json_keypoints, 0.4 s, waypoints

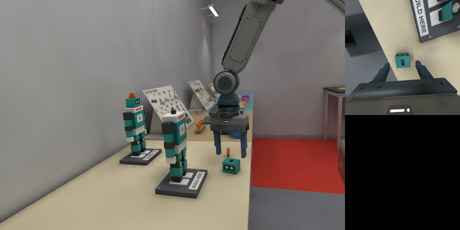R 444 -149 67, -1 0 -100, 99 -10 -1, 72. Base. Camera 262 520 321, 49 -85 -17, -87 -48 -9
{"arm": {"points": [445.1, -148.0, 187.0, 398.3, -143.8, 67.4, 489.7, -153.2, 66.6]}, "base": [0.0, 0.0, 0.000]}

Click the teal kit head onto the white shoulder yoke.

{"arm": {"points": [446.9, -149.8, 143.1, 400.2, -145.6, 23.5, 491.5, -155.0, 22.8]}, "base": [0.1, 0.0, 0.000]}
